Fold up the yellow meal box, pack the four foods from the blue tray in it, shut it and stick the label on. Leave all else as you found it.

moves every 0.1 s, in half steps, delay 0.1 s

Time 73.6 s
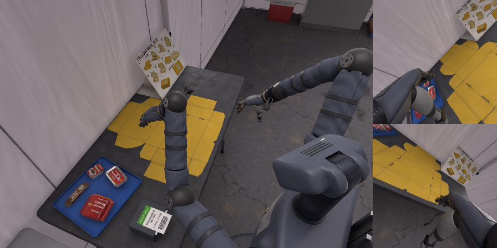C547 R572710458500600500418500557096t515488623i521606624m504606625r487607622l472604602e626603405 L469672407500600500582500443096t515512623i521394624m504394625r487393622l472396602e491681337

hold
R500494500 L500494500
R500482500e500482500 L500482500e500482500
R500466500e502466501 L500466498e500466500
R500454498e500456498 L500454498e500456500
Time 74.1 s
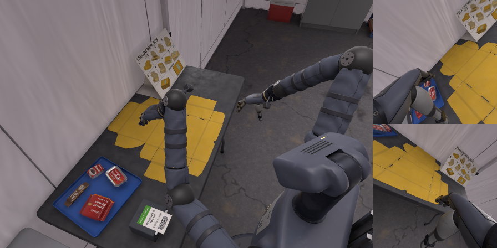C547 R572707459500600500418500557096t515488623i521606624m504606625r487607622l472604602e625601405 L469670407500600500582500443096t515512623i521394624m504394625r487393622l472396602e491680337

R500448498e496454493 L501450498e500452502
R500452500e499456494 L500452500e500454502
R500458500e502460500 L500458500e500458500
R500462500e500460502 L500460500e500460500
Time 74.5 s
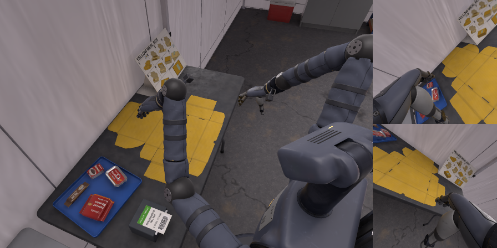C547 R572697458500600500418500557096t515488623i521606624m504606625r487607622l472604602e625591404 L469659407500600500582500443096t515512623i521394624m504394625r487393622l472396602e491669337

R500460500e499460502 L500460500e500460500
R502466500e501464506 L500468500e500466498
R500482500e507476511 L500482498e500480498
R500496498
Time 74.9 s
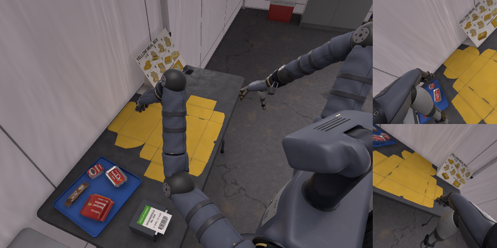C547 R572689459500600500418500557096t515488623i521606624m504606625r487607622l472604602e625583404 L469651407500600500582500443096t515512623i521394624m504394625r487393622l472396602e491661337

hold
hold
L500498500
R500498500
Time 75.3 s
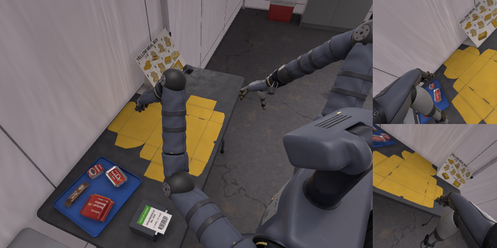C547 R572689458500600500418500557096t515488623i521606624m504606625r487607622l472604602e626582405 L469651407500600500582500443096t515512623i521394624m504394625r487393622l472396602e491660337

L500500498
L493502498502500501500
L480504493505500503500
L466506488507500504500e476514477
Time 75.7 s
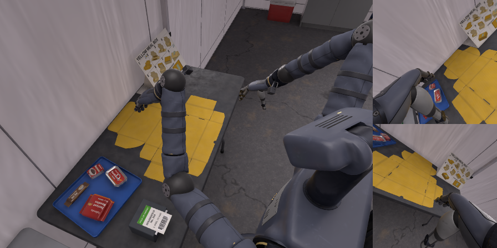C547 R572689459500600500418500557096t515488623i521606624m504606625r487607622l472604602e626582405 L468652406499600501582501443096t515512623i521394624m504394625r487393622l472396602e490661337

L454510483510500506500e465520467
L449516476511502510500e461528458
L443520471513502511500e458536449
L439522464514502513500e454538439
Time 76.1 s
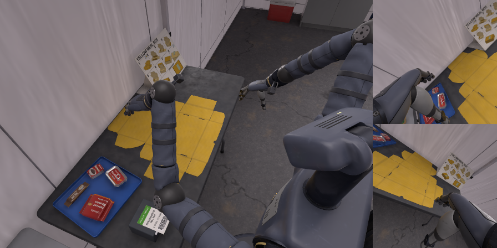C547 R572689459500600500418500557096t515488623i521606624m504606625r487607622l472604602e626582405 L458654403493599509581510443096t515512623i521394624m504394625r487393622l472396602e484665330

L440530457512504514500e453544427
L442534451512508516500e454544417
L451540446510510516500e458546405
L465546441508512516500e462544396
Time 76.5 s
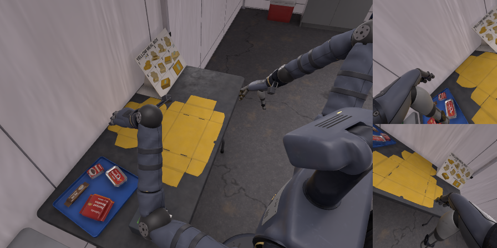C547 R572689459500600500418500557096t515488623i521606624m504606625r487607622l472604602e626582405 L444661393483597518577525441096t515512623i521394624m504394625r487393622l472396602e473675314

L476552438506514517500e468542388
L490556436503518514500e477536382
L506562435501520512500e484530378
L522566433500522508500e492522376
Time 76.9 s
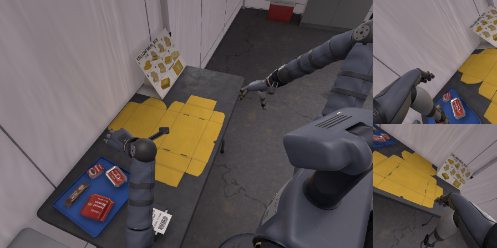C547 R572689459500600500418500557096t515488623i521606624m504606625r487607622l472604602e626582405 L440673380474593525566536434096t515512623i521394624m504394625r487393622l472396602e466684290

L536568431497524505500e499514379
L547568433495524503500e506504383
L556568435494524500500e510496390
L563562437495524495500e514490398
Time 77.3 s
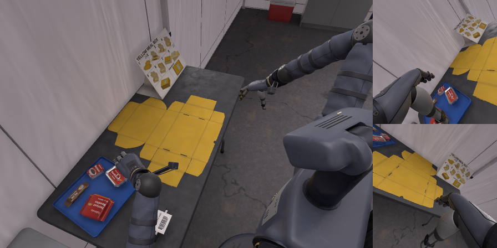C547 R572689458500600500418500557096t515488623i521606624m504606625r487607622l472604602e626582405 L448688365474593527551537423096t515512623i521394624m504394625r487393622l472396602e465687264

L565556438494522493500e517486409
L564550443494520491500e519480419
L561542448494518491500e518478432
L557534455494514491500e515480445
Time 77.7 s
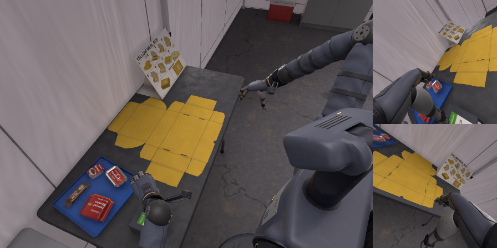C547 R572689458500600500418500557096t515488623i521606624m504606625r487607622l472604602e625582405 L463700352483595527539531414096t515512623i521394624m504394625r487393622l472396602e469684243

L549526463494512491500e514482457
L536518472496508493500e511484468
L522512482499504494500
L510506491499502496500
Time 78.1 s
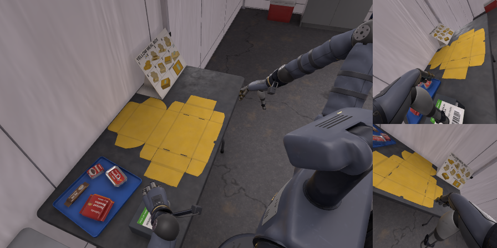C547 R572689458500600500418500557096t515488623i521606624m504606625r487607622l472604602e626582405 L473705344490596525534527410096t515512623i521394624m504394625r487393622l472396602e472680233

hold
L500500500
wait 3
R500500502
R501502506503502503500
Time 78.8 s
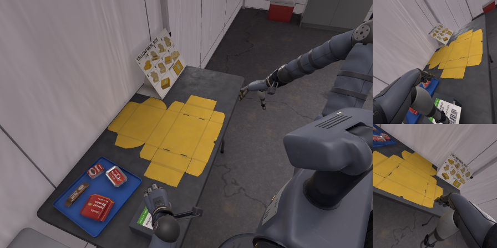C547 R572689458500600500418500557096t515488623i521606624m504606625r487607622l472604602e626582405 L473706344491597524534526410096t515512623i521394624m504394625r487393622l472396602e472680231

R500504510503502505500
R502506516504504507500
R501508520504504507500
R499512521506506509500
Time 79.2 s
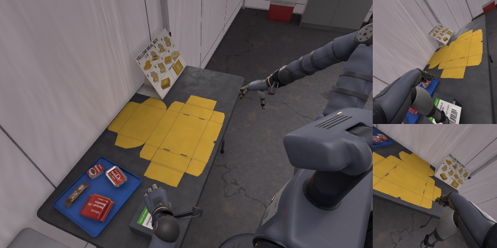C547 R572690461497600502419496558096t515488623i521606624m504606625r487607622l472604602e630585407 L473706344491597524534526410096t515512623i521394624m504394625r487393622l472396602e472680231

R498518523507506511500
R494522524505506511500
R492526525505508511500
R487530522504508509500e551574531
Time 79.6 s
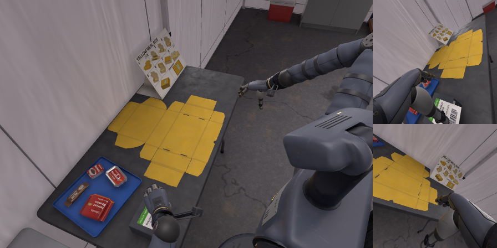C547 R571693466489599507422488561096t515488623i521606624m504606625r487607622l472604602e640594412 L473706343491597524534526410096t515512623i521394624m504394625r487393622l472396602e472680231

R479536516502506510500
R470542512502504508500
R460544506500502506500e528602538
R448546499497500505500e520608538
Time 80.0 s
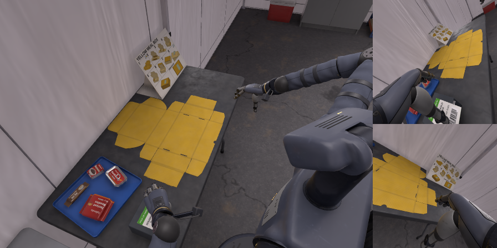C547 R567701470483598509426481565096t515488623i521606624m504606625r487607622l472604602e650612419 L474706343491597524534526410096t515512623i521394624m504394625r487393622l472396602e472680231

R437546487497498503500e504612540
R427544479496494501500e489610540
R416540467494488501500e473608540
R405534458494484500500e458602537
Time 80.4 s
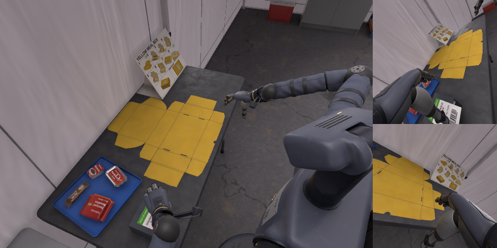C547 R553711468480598506425481564096t515488623i521606624m504606625r487607622l472604602e651636428 L473706344491597524534526410096t515512623i521394624m504394625r487393622l472396602e472680231

R399526449493482498500e443596535
R399520441493480496500e432588532
R397510435495478495500e422576528
R398500429497474495500e414562526
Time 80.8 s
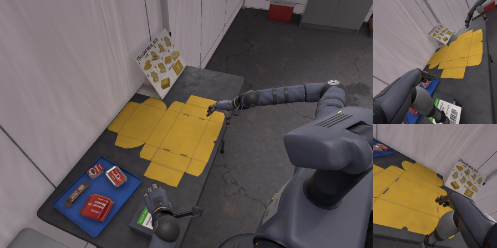C547 R532718457482598498417486554096t515488623i521606624m504606625r487607622l472604602e639657436 L473706344491597524534526410096t515512623i521394624m504394625r487393622l472396602e472679231

R403494423499474494500e408550521
R408486420500472494500e405540516
R416478420502472493500e406528511
R427476423504472493500e409520506
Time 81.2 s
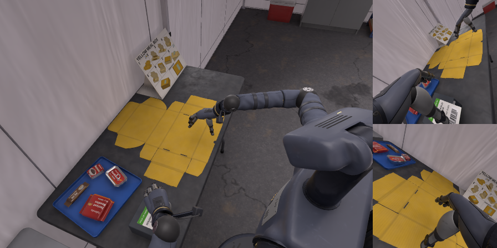C547 R508716438489599493406492533096t515488623i521606624m504606625r487607622l472604602e614670442 L473706344491597524534526410096t515512623i521394624m504394625r487393622l472396602e472680231

R436472427504472493500e414512503
R446472431506474492500e421504499
R453474437507476494500e429498497
R464476445507480496500
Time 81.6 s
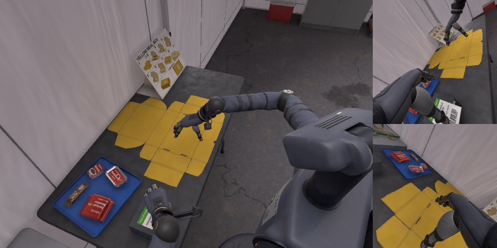C547 R494710423496600495401497513096t515488623i521606624m504606625r487607622l472604602e596672442 L473705344491597524534526410096t515512623i521394624m504394625r487393622l472396602e472680231

R472478455505484497500
R479482464505486497500
R485488475503490497500
R492492485501494498500
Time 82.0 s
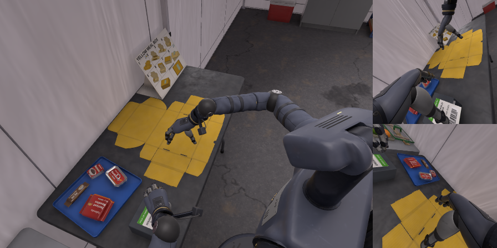C547 R489706415499600499400499502096t515488623i521606624m504606625r487607622l472604602e588671441 L473706344491597524534526410096t515512623i521394624m504394625r487393622l472396602e472680231

hold
hold
hold
B500500499
R500500498 B500500495
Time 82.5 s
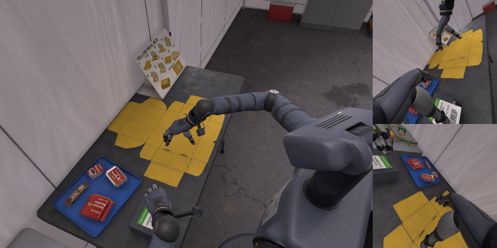C547 R488705413500600500400500499096t515488623i521606624m504606625r487607622l472604602e586671441 L473706344491597524534526410096t515512623i521394624m504394625r487393622l472396602e472680231

B500500488
B500500479
R502500501 B500500472
B500500465
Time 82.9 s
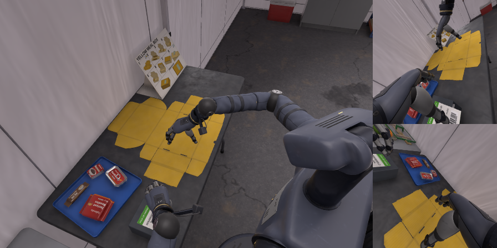C547 R491705416500600500400500503096t515488623i521606624m504606625r487607622l472604602e591671441 L475706347492597525531526409096t515512623i521394624m504394625r487393622l472396602e470680235

R502500501 L502500501500502500500 B500500459
B500500453
B500500447
L500498502 B500500441
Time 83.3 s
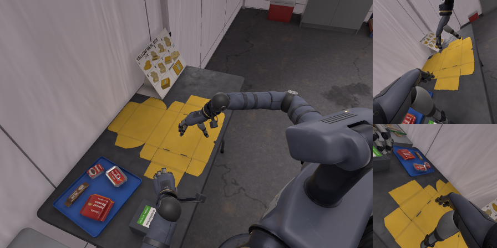C547 R506705426500600500401500515096t515488623i521606624m504606625r487607622l472604602e607671439 L481706360495597526519526405096t515512623i521394624m504394625r487393622l472396602e462680250

R502500501 B500500436
B500500432
L502500500 B500500428
B500500424
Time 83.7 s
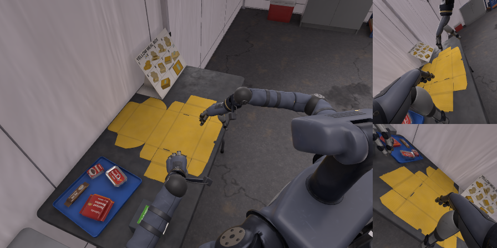C547 R530705440500600500406500534096t515488623i521606624m504606625r487607622l472604602e632671432 L493706380500597526500526403096t515512623i521394624m504394625r487393622l472396602e453680274

B500500421
B500500419
B500500418
B500500417
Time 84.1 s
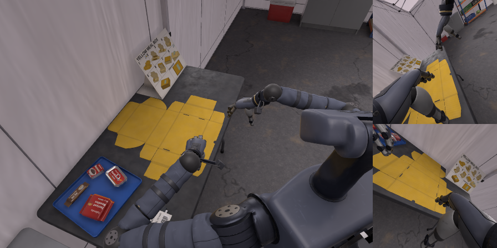C547 R568705449500600500418500558096t515488623i521606624m504606625r487607622l472604602e668671412 L516706401507597525474526407096t515512623i521394624m504394625r487393622l472396602e450680315

L500500500 B500500417
B500500417
B500500418
B500500420
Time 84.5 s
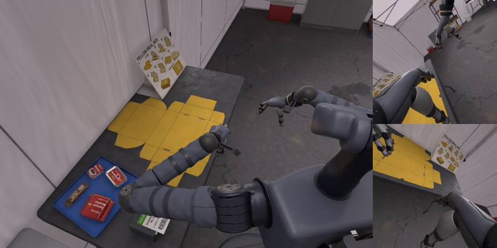C547 R600705449500600500433500574096t515488623i521606624m504606625r487607622l472604602e686671394 L539706414513597523454526415096t515512623i521394624m504394625r487393622l472396602e454680341

B500500423
B500500426
B500500429
B500500433
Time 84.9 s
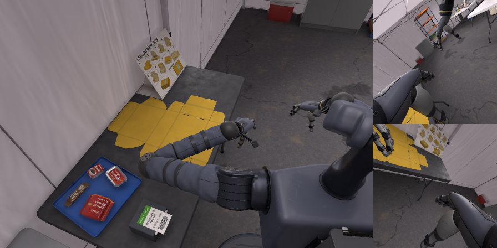C547 R633705442500600500452500588096t515488623i521606624m504606625r487607622l472604602e704671368 L565706422518597519436526428096t515512623i521394624m504394625r487393622l472396602e465680371

B500500438
B500500444
B500500450
B500500456
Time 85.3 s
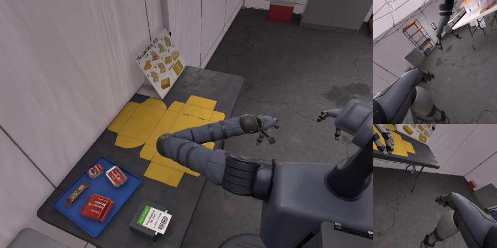C547 R658705430500600500470500595096t515488623i521606624m504606625r487607622l472604602e714671344 L588706423521597515423526442096t515512623i521394624m504394625r487393622l472396602e480680392

B500500462
R498500500 B500500468
L498500500 B500500476
B500500483
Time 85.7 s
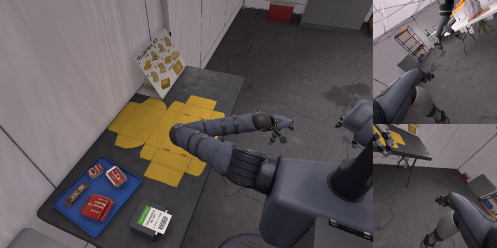C547 R672705420500600500482500598096t515488623i521606624m504606625r487607622l472604602e717671328 L602706422523597513417526451096t515512623i521394624m504394625r487393622l472396602e491680404

R497498503 L496500501 B500500491
B501500497
B507500500
B516500500
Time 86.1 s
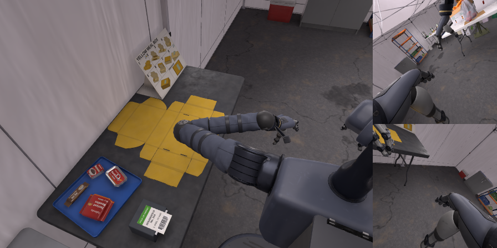C547 R676705417500600500485500599096t515488623i521606624m504606625r487607622l472604602e718671324 L605706422523597512415526454096t515512623i521394624m504394625r487393622l472396602e494680407

B525500500
R503506505500500500500 B533500500
B541500500
B549500500
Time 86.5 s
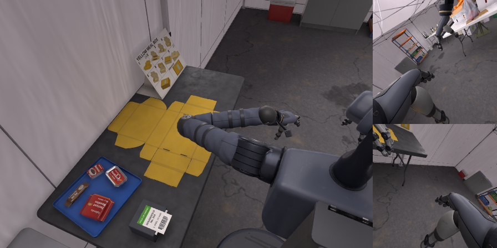C547 R680705426500600500485500599096t515488623i521606624m504606625r487607622l472604602e722671333 L610706431523597512415526454096t515512623i521394624m504394625r487393622l472396602e498680416

B555500500
B560500500
B564500500
L500500500 B567500500
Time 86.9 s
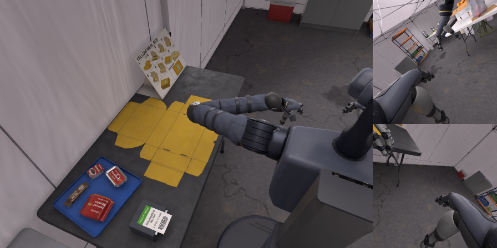C547 R691705447500600500485500599096t515488623i521606624m504606625r487607622l472604602e733671354 L620706452523597512415526454096t515512623i521394624m504394625r487393622l472396602e509680437

B568500500
B569500499
B568500499
B565500499
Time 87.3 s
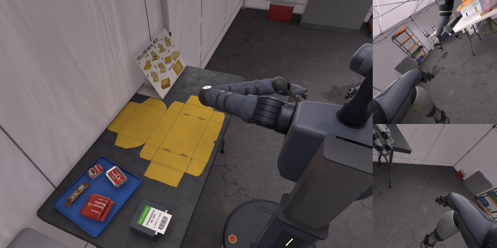C547 R704705474500600500485500599096t515488623i521606624m504606625r487607622l472604602e746671380 L634706479523597512415526454096t515512623i521394624m504394625r487393622l472396602e522680464

R500498498 B561500500
B557500500
B551500500
B544500500
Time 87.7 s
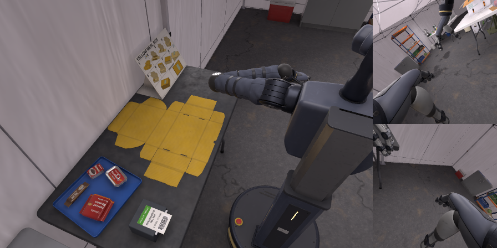C547 R717705498500600500486500599096t515488623i521606624m504606625r487607622l472604602e758671405 L646706503523597512415526454096t515512623i521394624m504394625r487393622l472396602e535679488

B537500500
B529500500
B520500499
B510500500
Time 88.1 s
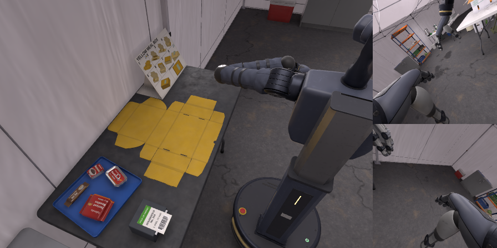C547 R724706514500600500486500599096t515488623i521606624m504606625r487607622l472604602e766671420 L654706518523597512415526454096t515512623i521394624m504394625r487393622l472396602e542679503

B503500501
B499500506
B499500513
B500500520
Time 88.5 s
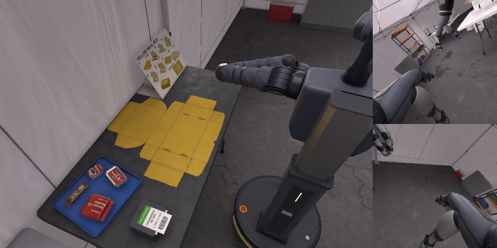C547 R725705516500600500485500599096t515488623i521606624m504606625r487607622l472604602e767671422 L654706520523597512415526454096t515512623i521394624m504394625r487393622l472396602e543679505

B500500526
R499502502 L499500502500498500500 B500500532
B500500538
R498498500 B500500543
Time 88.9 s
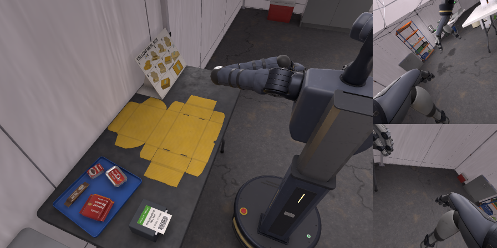C547 R716706523500600500478500597096t515488623i521606624m504606625r487607622l472604602e765671433 L645706522522597514419526447096t515512623i521394624m504394625r487393622l472396602e535680498

B500500549
B500500554
B500500559
L498500499 B500500563
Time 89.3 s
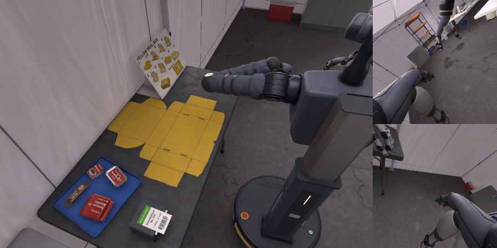C547 R698705534500600500464500593096t515488623i521606624m504606625r487607622l472604602e759671452 L628706522520597517428526436096t515512623i521394624m504394625r487393622l472396602e523680483

R498500499 B500500568
B500500572
R498500500500498500500 B500500575
B500500577
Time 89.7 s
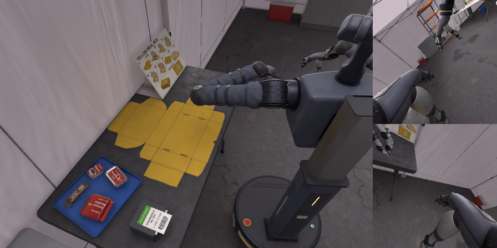C547 R666705545500600500443500582096t515488623i521606624m504606625r487607622l472604602e743671483 L601706517515597521445526421096t515512623i521394624m504394625r487393622l472396602e506679451

B500500579
B500500582
B500500583
B500500584
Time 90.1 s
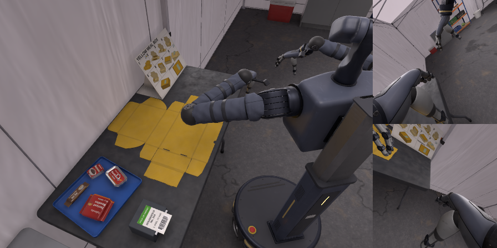C547 R636705549500600500426500568096t515488623i521606624m504606625r487607622l472604602e727671502 L578706508510597524463526411096t515512623i521394624m504394625r487393622l472396602e500679427

B500500584
B500500585
B500500584
B500500582
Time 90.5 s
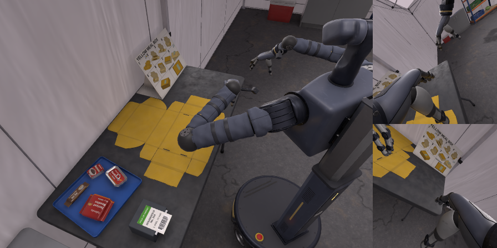C547 R599705545500600500411500546096t515488623i521606624m504606625r487607622l472604602e699671522 L553706490504597526487526404096t515512623i521394624m504394625r487393622l472396602e499679392

B500500580
B500500578
B500500576
B500500573
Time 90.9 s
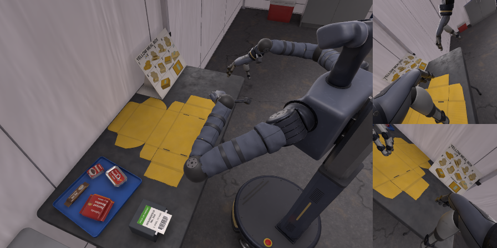C547 R566705532500600500403500523096t515488623i521606624m504606625r487607622l472604602e668671535 L535706468497597526511526404096t515512623i521394624m504394625r487393622l472396602e506679359

B500500569
R502500500 B500500565
B500500560
B500500555
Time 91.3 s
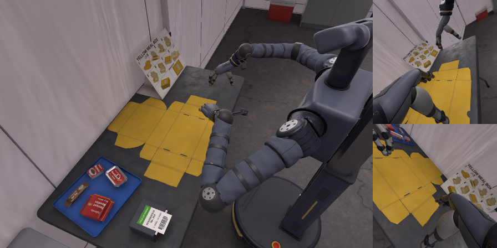C547 R540705514500600500400500502096t515488623i521606624m504606625r487607622l472604602e640671539 L524706446492597525531526409096t515512623i521394624m504394625r487393622l472396602e519679333

B500500550
B500500545
B500500539
R502498501 L500500502 B500500533
